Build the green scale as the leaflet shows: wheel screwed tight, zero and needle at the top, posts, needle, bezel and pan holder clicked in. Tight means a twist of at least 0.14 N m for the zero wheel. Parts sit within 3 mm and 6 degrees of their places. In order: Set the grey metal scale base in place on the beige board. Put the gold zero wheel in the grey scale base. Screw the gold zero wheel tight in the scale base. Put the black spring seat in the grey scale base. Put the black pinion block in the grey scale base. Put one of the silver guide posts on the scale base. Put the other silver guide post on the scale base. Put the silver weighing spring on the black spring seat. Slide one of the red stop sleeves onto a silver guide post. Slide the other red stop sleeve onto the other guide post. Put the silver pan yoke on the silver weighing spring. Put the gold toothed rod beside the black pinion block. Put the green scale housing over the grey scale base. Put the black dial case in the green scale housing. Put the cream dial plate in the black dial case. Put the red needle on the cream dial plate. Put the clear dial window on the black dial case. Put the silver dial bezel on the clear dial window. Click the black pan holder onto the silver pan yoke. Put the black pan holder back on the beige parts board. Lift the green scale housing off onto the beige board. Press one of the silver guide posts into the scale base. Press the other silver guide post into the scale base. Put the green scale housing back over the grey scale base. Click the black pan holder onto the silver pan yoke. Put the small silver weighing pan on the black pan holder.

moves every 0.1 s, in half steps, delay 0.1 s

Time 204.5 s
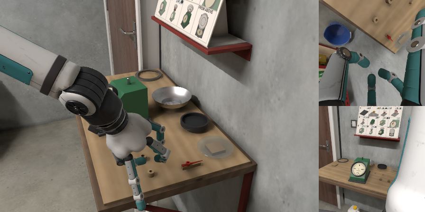C530 R495611384545585527588452504026t500479633i611464631m513517633r487517632l387463629e377510362

hold
R510504511504514509500
R520510523511530517500
R527516531514542524500
R529520532516550528500
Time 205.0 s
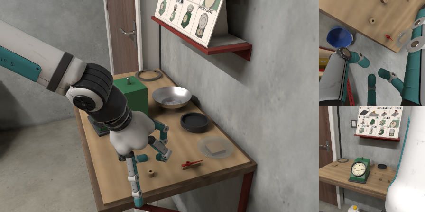C530 R497612387543587525590458492026t500479633i611464631m513517633r487517632l387463629e381510362

R532524538514556529500
R535528543514558529500
R536530547511560528500
R537534548509560527500
R538534550508560525500
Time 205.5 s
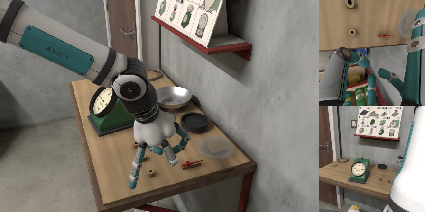C530 R506619397530594518581485443026t500479633i611464631m513517633r487517632l387463629e400513367

R538534550507562523500
R536534547504562522500
R533532544502562521500
R530528539501562520500
R525522532500564518500
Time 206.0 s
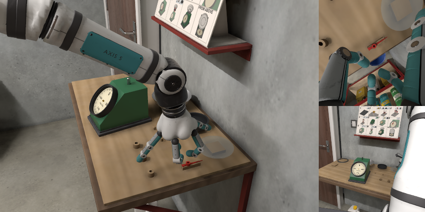C530 R516629411515598509537503407026t500479633i611464631m513517633r487517632l387463629e420523376

R518518522497562517500
R512514516495558516500
R506512508495548513500
R502512504497534508500
R500506500499516503500
